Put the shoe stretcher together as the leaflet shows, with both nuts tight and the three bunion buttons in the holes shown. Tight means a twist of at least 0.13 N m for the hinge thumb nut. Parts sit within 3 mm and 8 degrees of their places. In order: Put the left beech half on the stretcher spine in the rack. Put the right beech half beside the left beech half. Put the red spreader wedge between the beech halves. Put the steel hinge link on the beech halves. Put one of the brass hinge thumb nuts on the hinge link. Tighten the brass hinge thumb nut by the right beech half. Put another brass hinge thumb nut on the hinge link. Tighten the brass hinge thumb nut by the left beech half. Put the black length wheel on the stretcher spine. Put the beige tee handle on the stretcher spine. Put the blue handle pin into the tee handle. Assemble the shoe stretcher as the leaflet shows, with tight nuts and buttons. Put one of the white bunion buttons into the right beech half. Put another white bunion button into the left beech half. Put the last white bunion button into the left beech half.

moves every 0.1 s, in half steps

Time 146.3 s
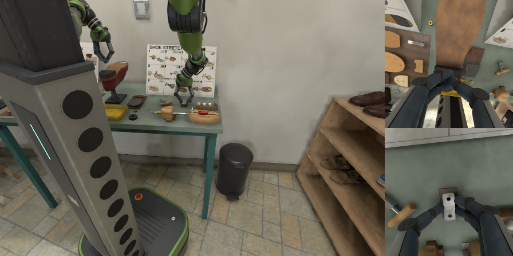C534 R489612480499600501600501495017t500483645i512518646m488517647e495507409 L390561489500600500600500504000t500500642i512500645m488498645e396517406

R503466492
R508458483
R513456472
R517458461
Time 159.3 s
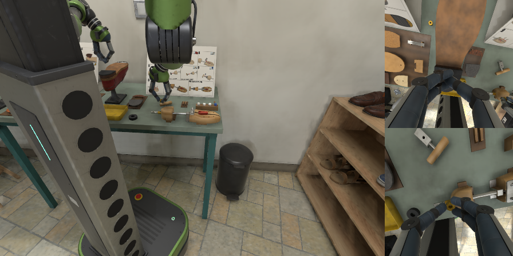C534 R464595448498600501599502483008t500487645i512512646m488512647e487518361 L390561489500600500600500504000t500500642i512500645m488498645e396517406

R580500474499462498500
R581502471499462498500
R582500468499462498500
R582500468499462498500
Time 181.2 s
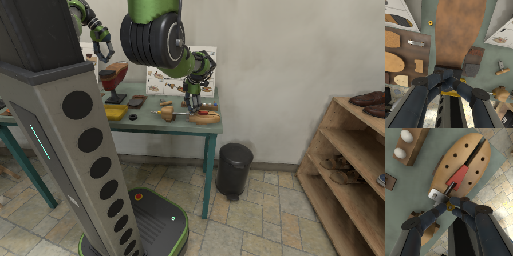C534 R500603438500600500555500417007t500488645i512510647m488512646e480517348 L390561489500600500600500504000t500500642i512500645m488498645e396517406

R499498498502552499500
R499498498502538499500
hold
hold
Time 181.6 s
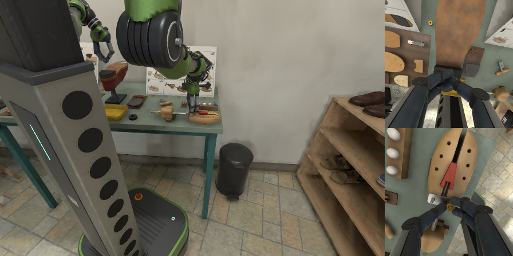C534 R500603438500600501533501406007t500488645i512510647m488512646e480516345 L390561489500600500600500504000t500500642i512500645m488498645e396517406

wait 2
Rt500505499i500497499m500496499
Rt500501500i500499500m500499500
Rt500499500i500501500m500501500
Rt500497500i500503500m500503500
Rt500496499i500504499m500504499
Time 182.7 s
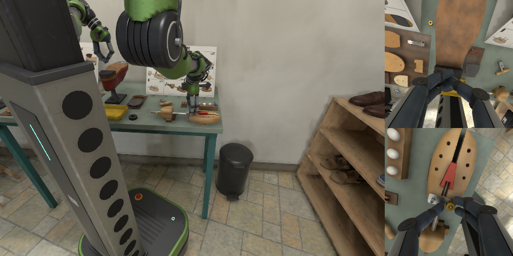C534 R500603438500600501533501406018t500482645i512516647m488518646e480516344 L390561489500600500600500504000t500500642i512500645m488498645e396517406

R499500498500466500500
R501500497500446500500
R499500498500434500500
R499500498500430500500
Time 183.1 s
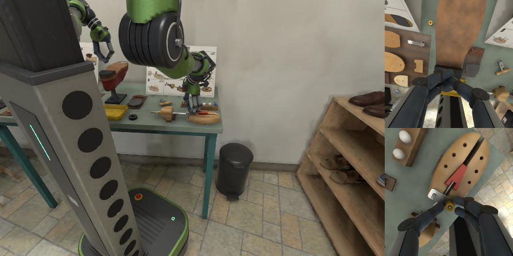C534 R500603438500600501562501421018t500482646i512517647m488517646e480517348 L390561489500600500600500504000t500500642i512500645m488498645e396517406

R500498500500430500500
R499498498499430503500
R499498498499430503500
R499498498500430500500
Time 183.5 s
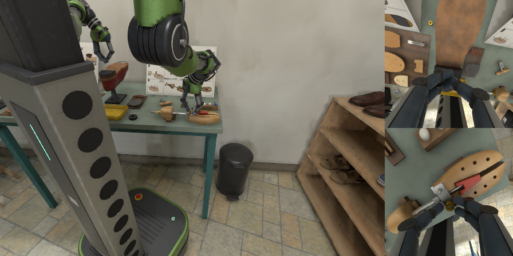C534 R499603437499600501589501455018t500482646i512517647m488517646e482518354 L390561489500600500600500504000t500500642i512500645m488498645e396517406

R498500496500430500500
R499498498500430500500
R500498496498432501500
R501498497498432501500
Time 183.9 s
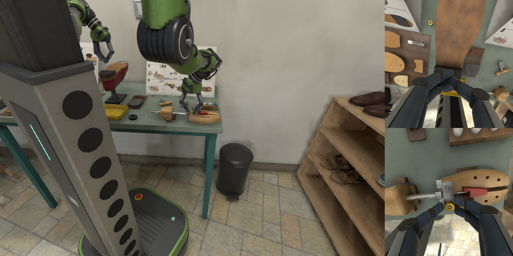C534 R499603437499600501600501497018t500482646i512517647m488517646e485518360 L390561489500600500600500504000t500500642i512500645m488498645e396517406

R499498498498432501500
R499498498500430500500
R499498498500430500500
R500500496500442500500
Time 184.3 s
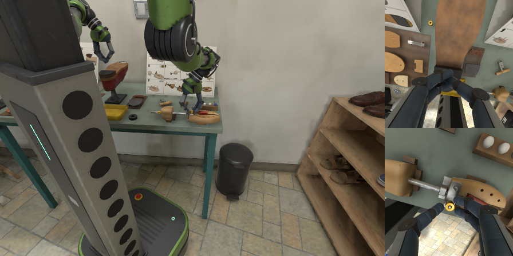C534 R499603436499600501592501539018t500482646i512517647m488517646e487518366 L390561489500600500600500504000t500500642i512500645m488498645e396517406

R501498497498464501500
hold
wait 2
Rt500503500i500497500m500498500
Rt500505500i500495500m500496500
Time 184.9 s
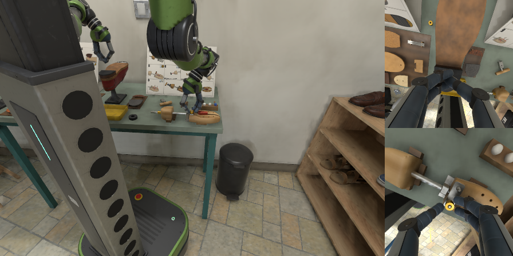C534 R499603436498600500587502549018t500482646i512517647m488517646e488518369 L390561489500600500600500504000t500500642i512500645m488498645e396517406

Rt500505500i500495500
Rt500505500i500495500m500496500
Rt500500499i500495500m500496501
Ri500499500m500496501
Rt500499499m500498500
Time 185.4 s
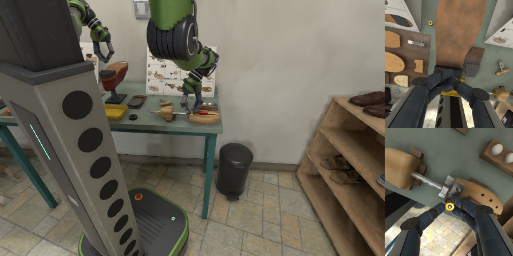C534 R499603436498600500587502549011t500484645i512512647m488512647e488518369 L390561489500600500600500504000t500500642i512500645m488498645e396517406

R499500498t500506499i500497499m500499499
R499500498502502499500t500510498i500494498m500497498
R497500499502518499500
R498498501500536500500t500508497m500496498
R500500500500550500500t500507497
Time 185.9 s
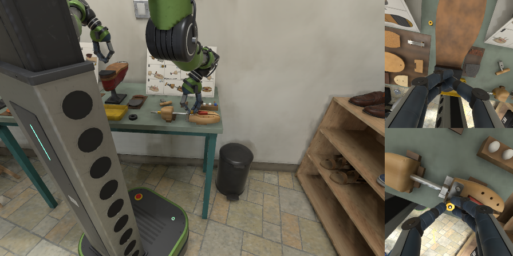C534 R499603436499600500592501540008t500487646i512512647m488513647e488518367 L390561489500600500600500504000t500500642i512500645m488498645e396517406

R500500500500556500500m500495498
R500500500500556500500t500506498
R500498500500556500500
R500500500502556499500
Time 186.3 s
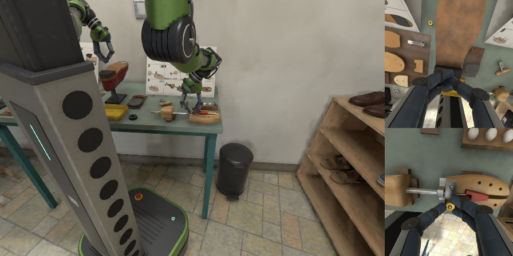C534 R499603437499600500600501507008t500487646i512511647m488513646e486518363 L390561489500600500600500504000t500500642i512500645m488498645e396517406

R500500500502556499500
R499500498502556499500
R499500498500556500500
R499500498500556500500
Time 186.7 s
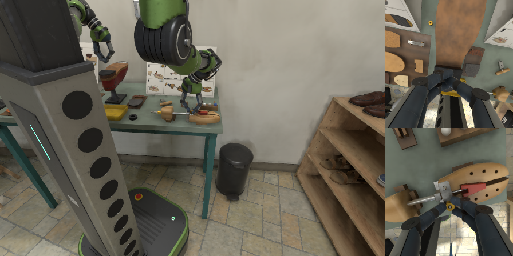C534 R499603437499600501596501472008t500487646i512511647m488512646e484518358 L390561489500600500600500504000t500500642i512500645m488498645e396517406

R500500500500556500500
R500500500502554499500
R500500500502554499500
R502500499502556499500
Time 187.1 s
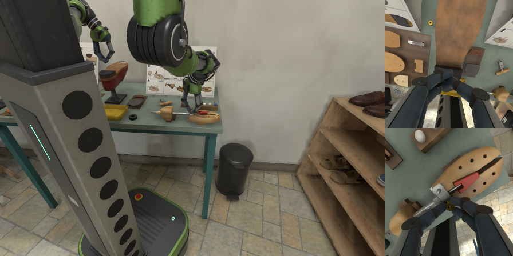C534 R499603438500600501581501441008t500487646i512511647m488513647e482518353 L390561489500600500600500504000t500500642i512500645m488498645e396517406

R502500499500556500500
R500500500500556500500
R499500498502556499500
R499500498502556499500
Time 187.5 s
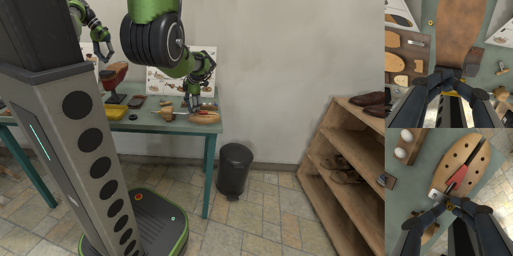C534 R500603438500600500556501417008t500487646i512511647m488513647e480517348 L390561489500600500600500504000t500500642i512500645m488498645e396517406

R499500498502552499500
R499500498500538500500i500494498m500494498
Rm500495498
hold
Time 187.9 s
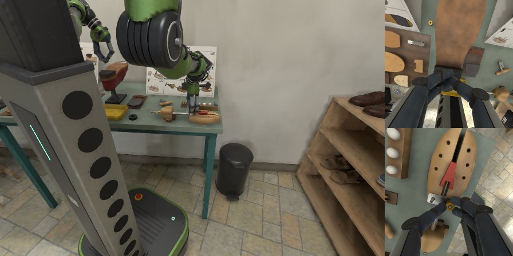C534 R500603438500600501533501406008t500487646i512511647m488512646e480516345 L390561489500600500600500504000t500500642i512500645m488498645e396517406

Rm500495498
hold
Rt500505498i500495498m500496498
Rt500502499i500498499m500499499
Rt500499500i500501500m500501500
Rt500498500i500502500m500502500
Rt500497500i500503500m500503500
Rt500496500i500504500m500504500
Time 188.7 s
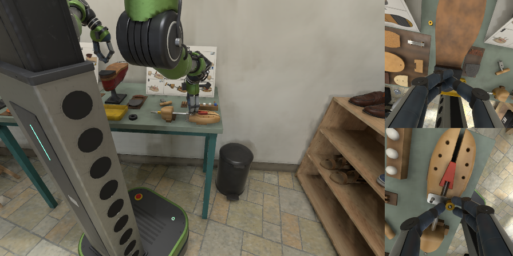C534 R500603438500600501533501406012t500485646i512514647m488514646e480516344 L390561489500600500600500504000t500500642i512500645m488498645e396517406

Rt500496500i500504500
Ri500504500m500502500
R500498500502498499500t500499500
R500498500502478499500i500501500
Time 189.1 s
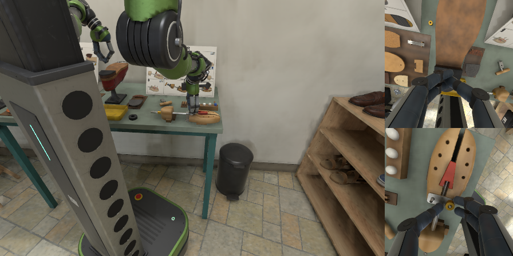C534 R500603438500600501533501406020t500481646i512518647m488517646e480516344 L390561489500600500600500504000t500500642i512500645m488498645e396517406

R501500497500454500500
R501500497500438500500
R499500498500432500500
R498498501500430500500
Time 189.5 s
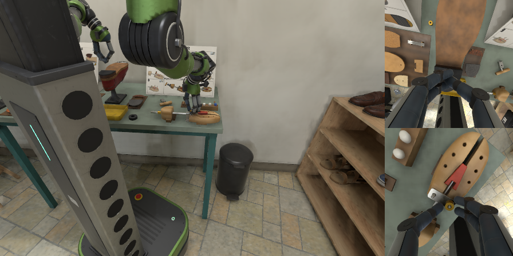C534 R500603438500600501562501421020t500481646i512518647m488517646e480517348 L390561489500600500600500504000t500500642i512500645m488498645e396517406

R497498499500430500500
R499498498498430501500
R501498497498430501500
R501498497498430501500
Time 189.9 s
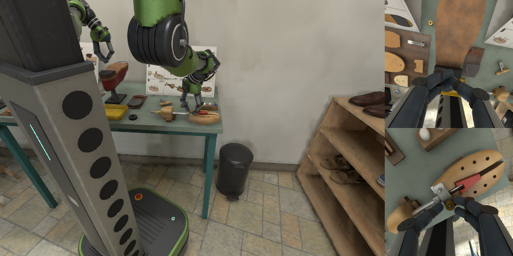C534 R499603437500600501589500455020t500481646i512518647m488517646e482518355 L390561489500600500600500504000t500500642i512500645m488498645e396517406

R501500497501430502500
R498500496500432500500
R499498498500432500500
R498498496498430501500
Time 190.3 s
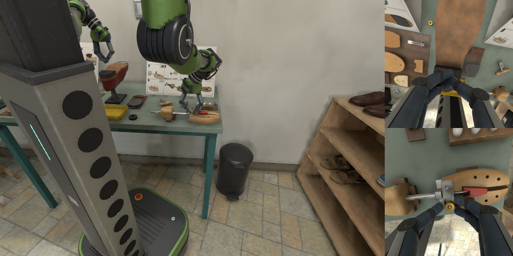C534 R499603437500600501600501497020t500481646i512518647m488517646e485518361 L390561489500600500600500504000t500500642i512500645m488498645e396517406

R499498498498430501500
R498500496498430501500
R499498498500434500500
R501498497500454500500
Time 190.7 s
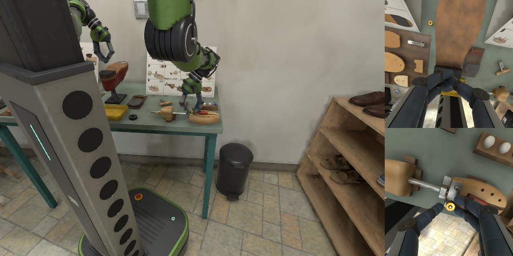C534 R499603436499600501592501539020t500481646i512518647m488517646e488518367 L390561489500600500600500504000t500500642i512500645m488498645e396517406

R501498497498476501500
hold
hold
hold
Rt500506499i500494499m500496500
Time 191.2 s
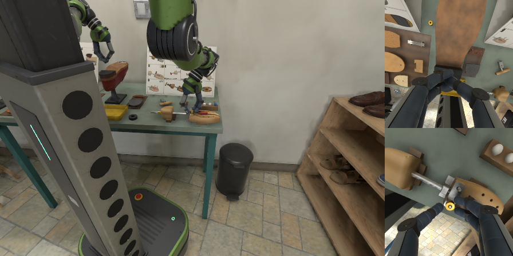C534 R499603436498600500587502549020t500481646i512518647m488517646e488518369 L390561489500600500600500504000t500500642i512500645m488498645e396517406

hold
Rt500505500i500494500
Ri500495500m500496500
Rt500499500i500495500m500496500
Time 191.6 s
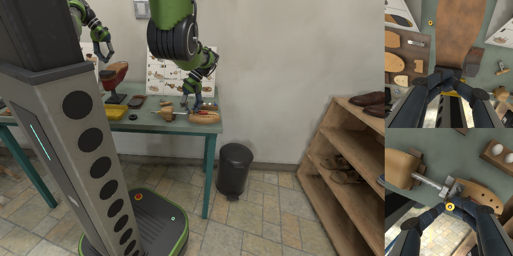C534 R499603436498600500587502549011t500485646i512512647m488513647e488518369 L390561489500600500600500504000t500500642i512500645m488498645e396517406

Rt500501499i500499499m500500501
Rt500505498i500497498m500498499
Rt500509497i500495498m500496498
Rt500510496i500493497m500494497
R499498498t500509497
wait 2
R500498500502508499500
